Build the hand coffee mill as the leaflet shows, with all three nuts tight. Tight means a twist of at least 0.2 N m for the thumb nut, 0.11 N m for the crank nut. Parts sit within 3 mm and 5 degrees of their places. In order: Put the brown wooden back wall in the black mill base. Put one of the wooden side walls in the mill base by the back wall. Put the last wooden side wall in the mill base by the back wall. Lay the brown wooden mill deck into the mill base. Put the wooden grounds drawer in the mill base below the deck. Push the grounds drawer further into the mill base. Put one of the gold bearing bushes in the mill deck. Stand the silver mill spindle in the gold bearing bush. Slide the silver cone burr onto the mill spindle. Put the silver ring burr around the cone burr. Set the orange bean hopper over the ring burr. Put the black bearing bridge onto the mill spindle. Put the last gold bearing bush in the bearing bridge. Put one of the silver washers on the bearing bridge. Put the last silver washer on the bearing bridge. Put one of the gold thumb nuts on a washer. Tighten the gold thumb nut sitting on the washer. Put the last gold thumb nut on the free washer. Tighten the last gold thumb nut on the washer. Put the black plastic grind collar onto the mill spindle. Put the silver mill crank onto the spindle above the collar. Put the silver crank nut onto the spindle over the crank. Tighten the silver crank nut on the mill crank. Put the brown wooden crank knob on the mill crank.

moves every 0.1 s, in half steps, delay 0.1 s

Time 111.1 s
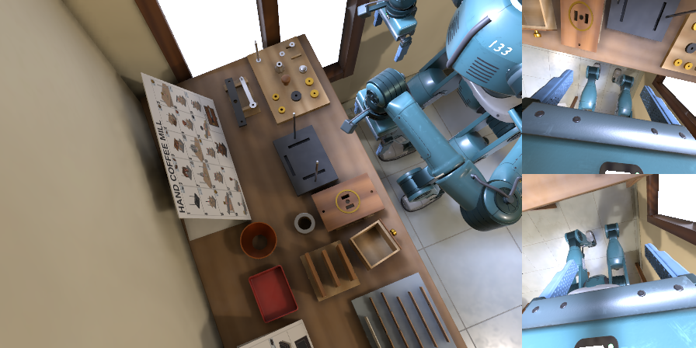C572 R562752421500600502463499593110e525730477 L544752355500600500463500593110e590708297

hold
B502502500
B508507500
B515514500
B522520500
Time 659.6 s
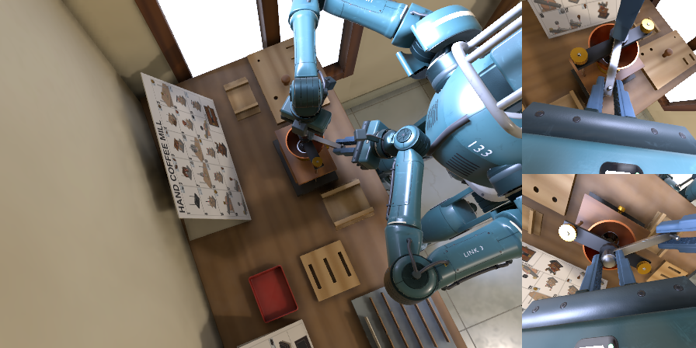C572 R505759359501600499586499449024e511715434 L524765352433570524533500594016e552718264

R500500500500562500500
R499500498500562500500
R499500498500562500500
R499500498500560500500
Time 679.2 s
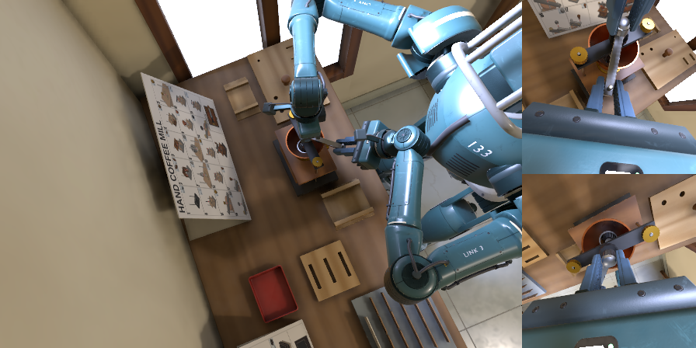C572 R505759359500600502485499599024e510720432 L525765352433570524533500594016e552718264

R500502500500532500500
R500502500500530500500
R498502501500530500500
R498502501500532500500
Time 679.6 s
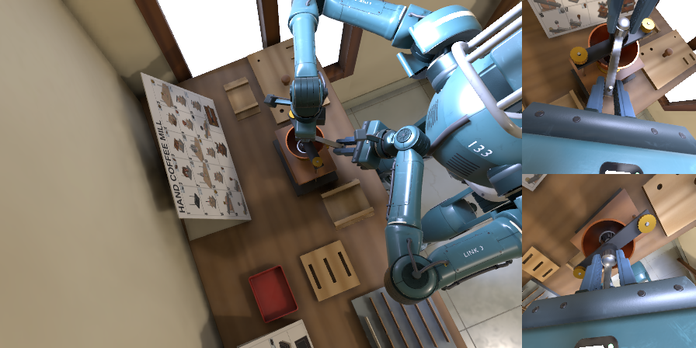C572 R505759359500600501509499600024e510718433 L525765352433570524533500594016e552718264

R500502500500532500500
R500502500500532500500
R498502501500532500500
R498500501500530500500
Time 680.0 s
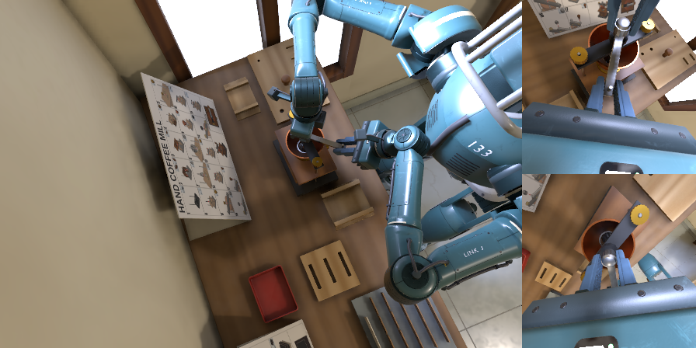C572 R505759359501600501533499595024e510718433 L525765352433570524533500594016e552718264

R500500500500530500500
R500500500500532500500
R500500500500532500500
R500500500500532500500
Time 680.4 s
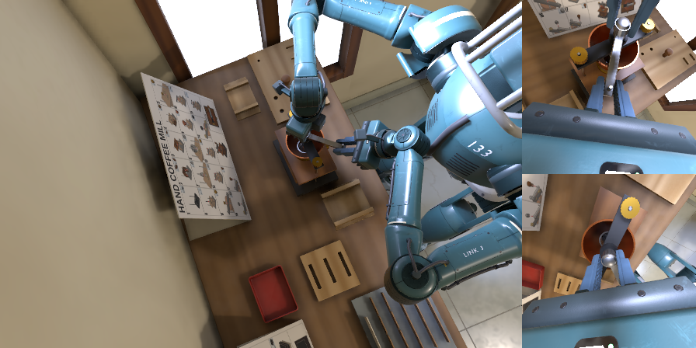C572 R505759359501600501554499584024e510718433 L524765352433570524533500594016e552718264

R500500500500530500500
R500500500500530500500e502492503
R500500500500532500500
R500500500500532500500
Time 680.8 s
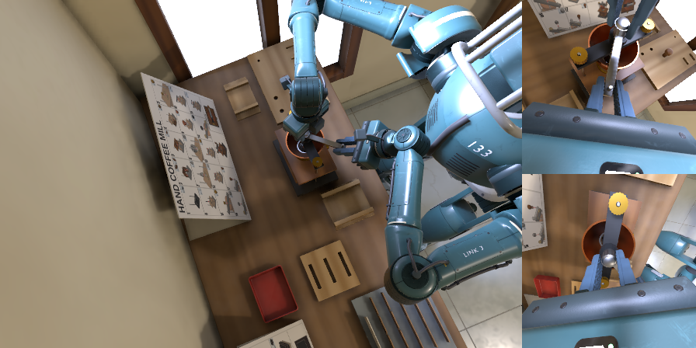C572 R506759359501600500572499569024e510717433 L524765352433570524533500594016e552718264

R498500501500530500500
R498500501500530500500
R498500501500532500500
R501500502500532500500
